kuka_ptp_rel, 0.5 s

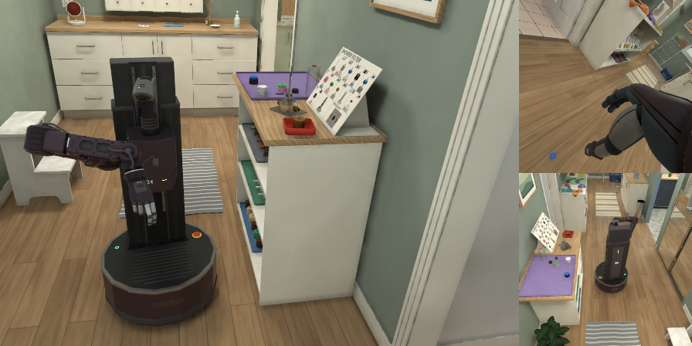R joints 131 39 -110 123 85 -67 75, 447 -55 740, -1 0 -100, 98 21 0, 59, tips 12 3 105, 20 75 106, 5 75 105, -8 34 55, -18 33 50. Torso joints 274. Base. Camera 1555 -98 1463, -83 30 -46, 32 95 5

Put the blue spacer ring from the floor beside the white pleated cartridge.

PTP_REL {A1 -0.23, A2 0.04, A3 0.17, A4 0.02, A5 -0.15, A6 -0.12, A7 0.04}
SET_torso({t1 -46.4})
